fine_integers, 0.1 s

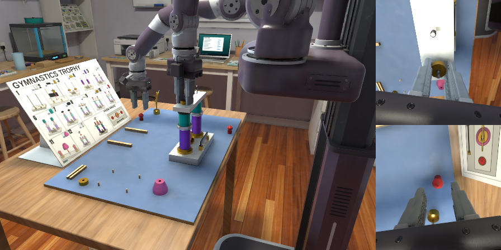R 601 -187 76, 0 0 -100, 100 -1 0, 42. L 309 53 211, 0 0 -100, -96 26 0, 24. Base. Camera 41 790 471, 30 -86 -40, -94 -33 0
60132,-18693,7565,-22297,-22089,25,4249,30921,5282,21074,19059,-24962,-44,2442,0,0,0

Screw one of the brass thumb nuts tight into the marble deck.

60153,-18684,7556,-22300,-22091,42,4249,31032,5341,21057,12863,-28651,-55,0,3,-7,0
